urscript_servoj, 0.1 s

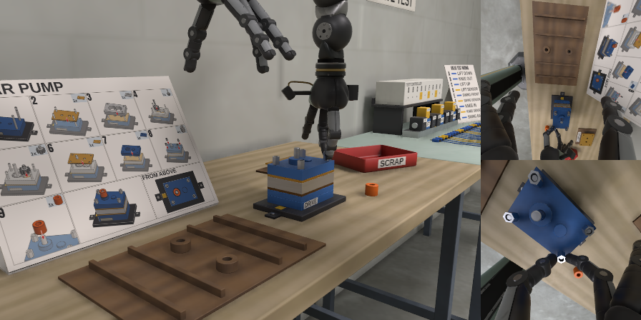R joints 97 9 -129 108 -52 -5 -131, 416 -43 117, 0 0 -100, 72 -69 0, 11, tips 0 -15 145, 23 104 128, 0 14 145, -23 103 128. L joints 112 54 -113 127 -78 7 -19, 426 254 292, 0 0 -100, 100 0 0, 126, tips 0 76 145, 23 -103 129, 0 -74 147, -23 -103 129. Torso joints 927. Base. Camera -32 737 287, 65 -73 -21, -75 -66 -1
servoj([1.6889, 0.1594, -2.2498, 1.8793, -0.9004, -0.0796, -2.2917]) # right
rq_move(232) # right
set_thumb([0.000, -0.015, 0.145]) # right
set_index([0.023, 0.104, 0.128]) # right
set_middle([0.000, 0.014, 0.145]) # right
set_ring([-0.023, 0.103, 0.128]) # right
servoj([1.9575, 0.9341, -1.9768, 2.2141, -1.3615, 0.1226, -0.3276]) # left
rq_move(0) # left
set_thumb([0.000, 0.076, 0.145]) # left
set_index([0.023, -0.103, 0.129]) # left
set_middle([0.000, -0.074, 0.147]) # left
set_ring([-0.023, -0.103, 0.129]) # left
set_torso([0.927])
set_base([0.000, 0.000, 0.0000])

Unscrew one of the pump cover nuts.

servoj([1.6826, 0.1609, -2.2397, 1.8764, -0.9117, -0.0808, -2.2411]) # right
rq_move(230) # right
set_thumb([0.000, -0.016, 0.145]) # right
set_index([0.023, 0.103, 0.128]) # right
set_middle([0.000, 0.015, 0.145]) # right
set_ring([-0.023, -0.102, 0.129]) # left
set_base([0.000, 0.000, -0.0001])
